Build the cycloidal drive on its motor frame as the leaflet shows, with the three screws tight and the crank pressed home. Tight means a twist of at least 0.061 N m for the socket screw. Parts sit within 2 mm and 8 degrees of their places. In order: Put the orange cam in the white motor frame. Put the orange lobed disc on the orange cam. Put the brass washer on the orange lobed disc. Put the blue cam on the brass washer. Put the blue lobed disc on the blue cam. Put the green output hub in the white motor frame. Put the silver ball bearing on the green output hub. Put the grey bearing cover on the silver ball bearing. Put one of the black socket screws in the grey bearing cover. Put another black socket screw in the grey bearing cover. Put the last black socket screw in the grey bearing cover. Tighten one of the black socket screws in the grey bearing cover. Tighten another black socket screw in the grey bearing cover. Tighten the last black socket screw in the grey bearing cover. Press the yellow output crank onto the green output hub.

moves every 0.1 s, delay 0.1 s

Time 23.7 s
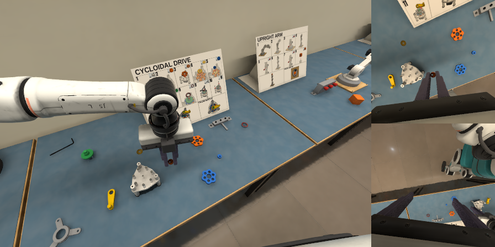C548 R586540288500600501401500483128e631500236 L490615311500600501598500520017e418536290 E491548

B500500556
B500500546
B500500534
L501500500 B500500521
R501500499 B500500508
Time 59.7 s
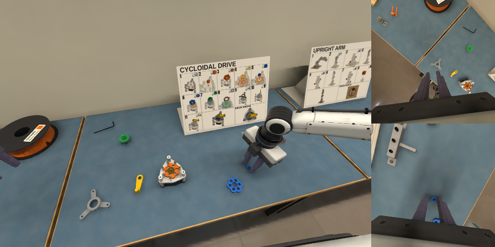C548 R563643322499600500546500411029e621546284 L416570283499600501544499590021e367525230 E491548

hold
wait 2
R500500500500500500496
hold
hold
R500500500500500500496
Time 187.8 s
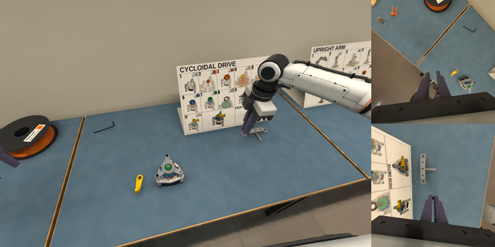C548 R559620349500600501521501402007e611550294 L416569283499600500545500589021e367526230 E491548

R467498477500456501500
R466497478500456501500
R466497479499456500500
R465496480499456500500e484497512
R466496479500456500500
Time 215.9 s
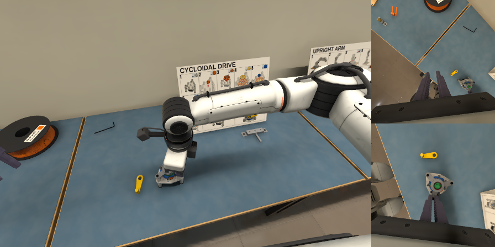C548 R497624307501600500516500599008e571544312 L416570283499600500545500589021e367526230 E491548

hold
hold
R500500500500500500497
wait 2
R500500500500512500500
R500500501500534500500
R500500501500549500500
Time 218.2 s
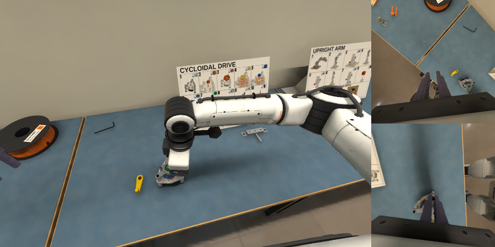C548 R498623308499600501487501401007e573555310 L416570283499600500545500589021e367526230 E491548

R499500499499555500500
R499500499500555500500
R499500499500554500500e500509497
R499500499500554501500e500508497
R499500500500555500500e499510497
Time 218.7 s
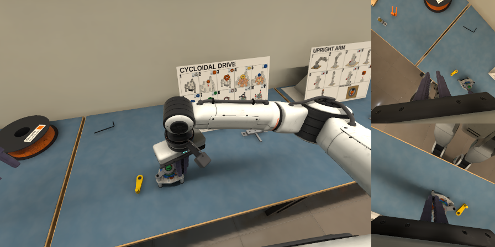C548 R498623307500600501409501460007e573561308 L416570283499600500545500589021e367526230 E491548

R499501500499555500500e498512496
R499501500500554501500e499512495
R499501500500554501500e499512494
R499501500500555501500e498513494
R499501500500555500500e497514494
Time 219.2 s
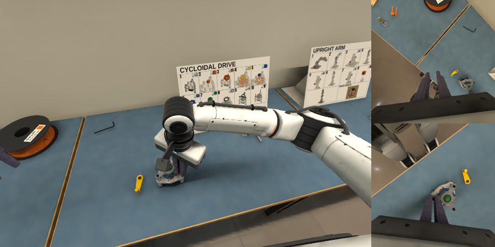C548 R498623307501600501418500557007e572567306 L416570283499600500545500589021e367526230 E491548

R499501500500542500500e498511495
R499501500500520501500
R499501500500505501500
hold
hold
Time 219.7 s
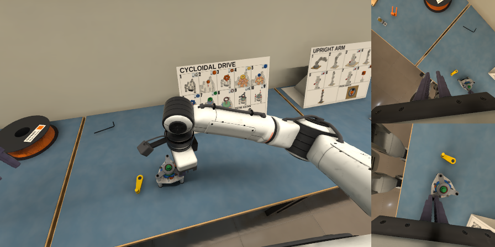C548 R497623307501600500465500594007e571571304 L416570283499600500545500589021e367526230 E491548

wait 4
R499501500500499500506
hold
hold
hold
R500500500500487500500
R500500500500466500500
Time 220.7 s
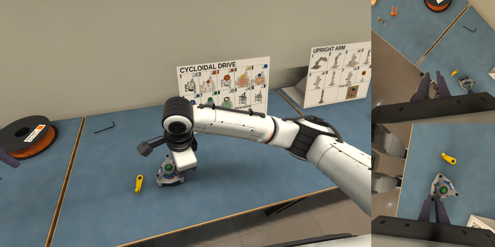C548 R497624307501600500464500593013e571571304 L416570283499600500545500589021e367526230 E491548

R501499500500451500500
R501497500500446500500
R500497500500445500500e503484507
R501497500500445500500
R501498500500446500500
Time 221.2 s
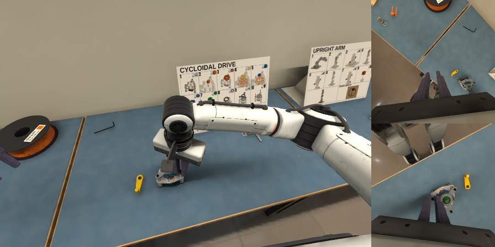C548 R498623307500600501403500525013e572565306 L416570283499600500545500589021e367526230 E491548

R500499500500446500500
R500499500500445500500
R500500500500445500500
R500500500500446499500e499488504
R500500500500446499500e499487504
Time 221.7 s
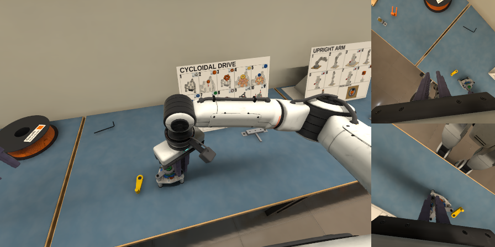C548 R498622307499600501429500430013e573559308 L416570283499600500545500589021e367526230 E491548

R499500500500445500500e500489503
R500500500500445500500
R500500500500446500500
R500500500500446500500
R499499500500445500500
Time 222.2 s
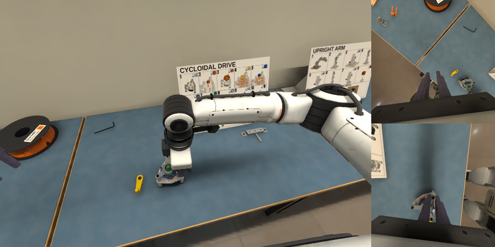C548 R498622308499600500523500403013e573554310 L416570283499600500545500589021e367526230 E491548

R500499500500445500500
R500500500500445500500
R500502500500446500500e500491502
R500503500500446500500e500491502
R501503500500445500500e501493501
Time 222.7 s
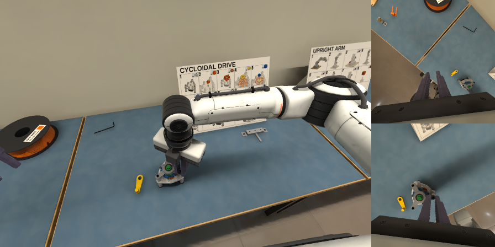C548 R497623308500600499591500460013e572550311 L416570283499600500545500589021e367526230 E491548

R500503500500457500500
R500502501500480501500
R500500501500495501500
R500500500
hold
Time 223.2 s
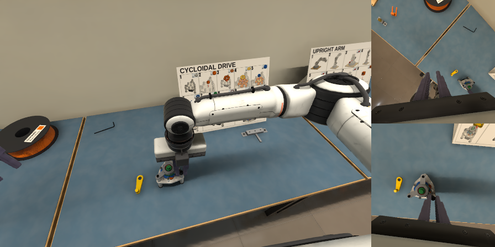C548 R497624308499600499598501518013e572548311 L416570283499600500545500589021e367526230 E491548

hold
R501499500500500500495
hold
R501500501500500500495
R500500500500504500500
R500500500500524499497
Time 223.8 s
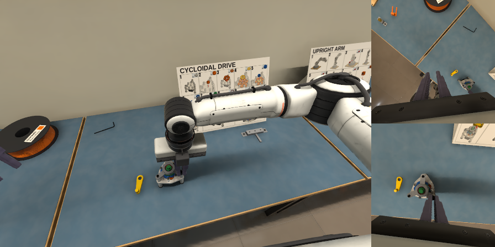C548 R497624308499600499598501518008e573548311 L416570283499600500545500589021e367526230 E491548

R501500500500544499500
R501500500500553500500
R501500500500554500500e501506499
R501500500500555500500e501505499
R501500500500555500500e500506499
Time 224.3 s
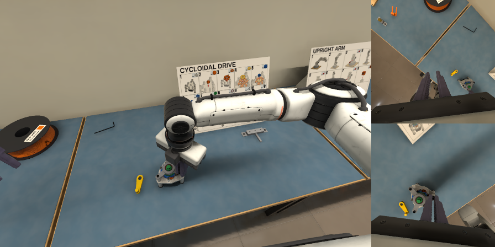C548 R498624308499600500584501446007e573551311 L416570283499600500545500589021e367526230 E491548

R501500499500555500500
R501500499500555500500
R501500499499555500500
R501500498499555500500
R500501499499555499500
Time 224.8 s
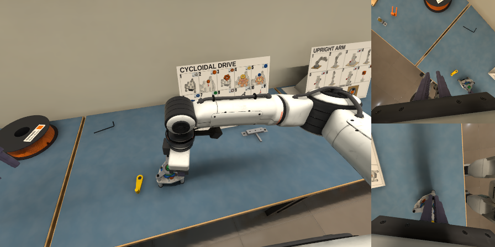C548 R498623307499600501486501401007e573555309 L416569283499600500545500589021e367526230 E491548

R500501499499555499500e498507498
R500501499500555500500
R499501499500552500500
R500500500500484500500
hold
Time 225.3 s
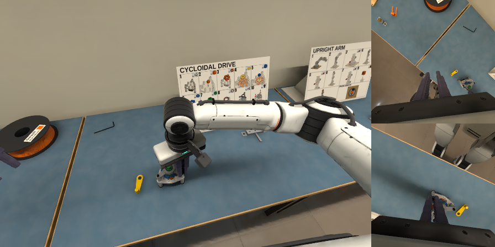C548 R499623307500600501413501450008e573561308 L416570283499600500545500589021e367526230 E491548

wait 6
R500500500500500500506
hold
hold
hold
hold
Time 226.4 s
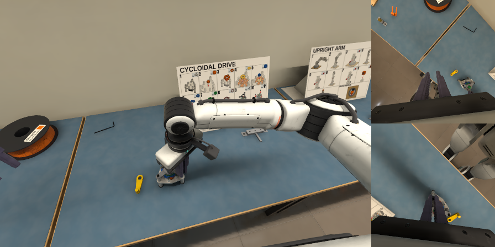C548 R499623307500600501434501425010e573559308 L416570283499600500545500589021e367526230 E491548

hold
R500497500
R500491500
R499486500
R499486500
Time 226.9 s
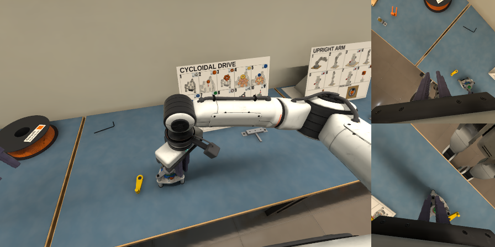C548 R499621307500600501434501425013e573558309 L416570283499600500545500589021e367526230 E491548

R500489500
R500494500
hold
hold
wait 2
R499499502500496500500
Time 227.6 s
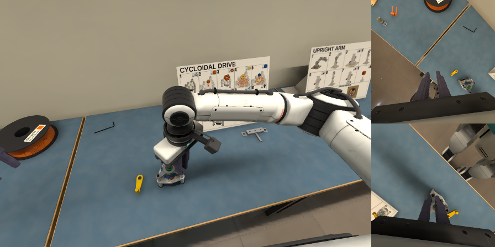C548 R498617307500600501434501425013e573556309 L416570283499600500545500589021e367526230 E491548

R498498503500490500500
R498498503499479500500
R497499504499469500500
R496500505500461500500
R495501505500457500500e496491503
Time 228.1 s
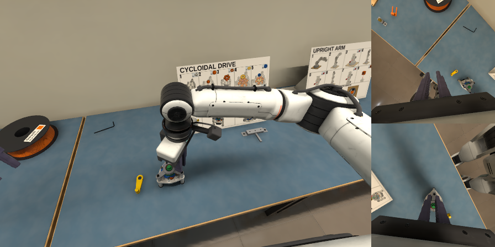C548 R497616309499600500459500409013e572555310 L416570283499600500545500589021e367526230 E491548

R495501506500456500500e496490503
R494500507500456501500
R494499507500455501500
R494500506500455500500
R495500506501455500500
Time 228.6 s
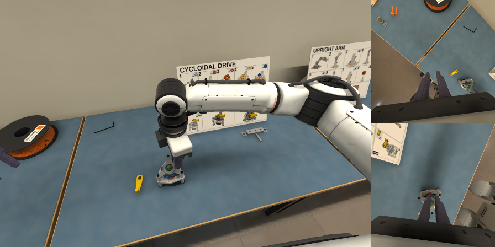C548 R494616312499600499540500408013e569550311 L416570283499600500545500589021e367526230 E491548

R495500507501455501500
R495500507500455501500
R495501506500456500500
R495501506500456500500e494492502
R495500506500455500500
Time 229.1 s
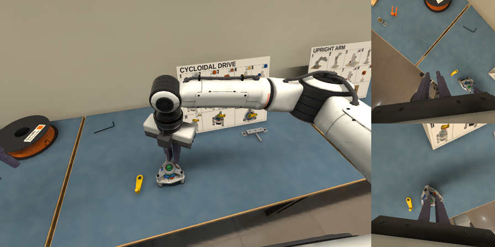C548 R491616316499600499595500468013e566548312 L416570283499600500545500589021e367526230 E491548

R495499507500455500500
R494500506500455501500
R494501506500455501500
R495501506500455500500
R495500507500457500500e494494500
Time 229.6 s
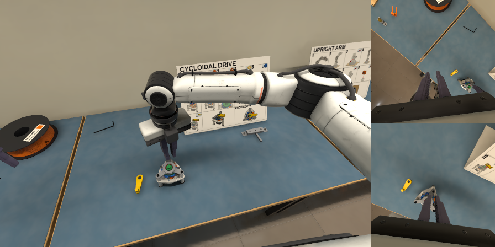C548 R487616319500600498582501557013e563545312 L416569283499600500545500589021e367526230 E491548

R495500506500459501500
R496501505501465501500 L500500500
R498504503500472500500
R498504503500483500500
R499505501500492500500
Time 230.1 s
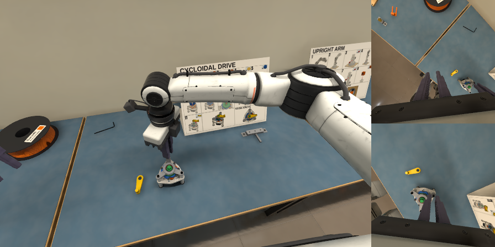C548 R485618321501600499534501594013e560545312 L416571283499600500545500589021e367526230 E491548

hold
R500501500
hold
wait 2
R499504501 Le501505502
R499509501
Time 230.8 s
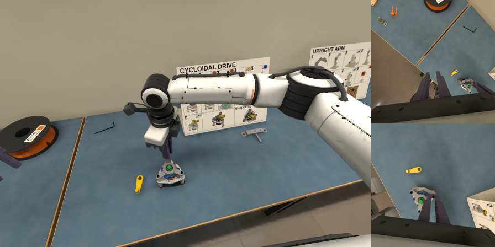C548 R485620321501600499527501596013e560546312 L416570283499600500545500589021e367526230 E491548

R499509501
R500506501
R500505500
R500502500
hold
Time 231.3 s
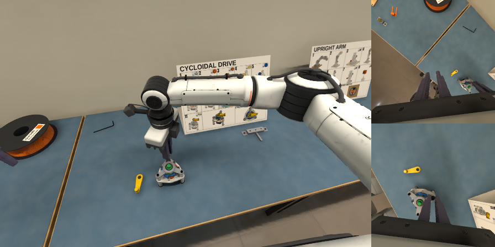C548 R485621322501600499527501596013e559547312 L416568283499600500545500589021e367525231 E491548

hold
hold
R500500500500500500495
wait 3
R500500500500500500497
hold
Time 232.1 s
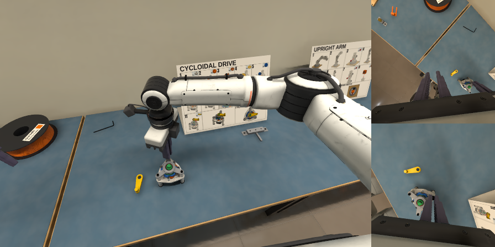C548 R485621322501600499527501596008e559547312 L416568283499600500545500589021e367525231 E491548

hold
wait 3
R500500500500512500500
R500500500500534500500
R500500500500550500500
R500499500500555500500e501502499
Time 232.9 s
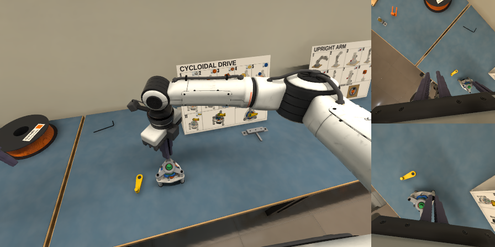C548 R485621322501600499549501587007e559548312 L416568283499600500545500589021e367525230 E491548

R500499500500556500500e501501499
R500500500500556500500e501503499
R500500500500556500500
R500499499500555500500
R500499499500555500500
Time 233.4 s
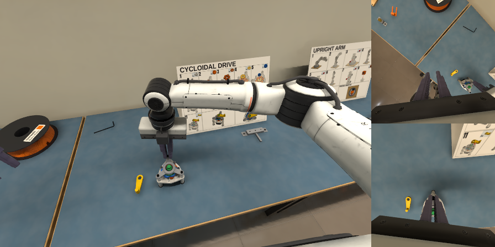C548 R485622323499600499600501491007e560551311 L416569283499600500545500589021e367526230 E491548

R500500499500555500500
R499500500500556500500e499504500
R500500500500556500500
R500500500499555500500
R500500500499555500500
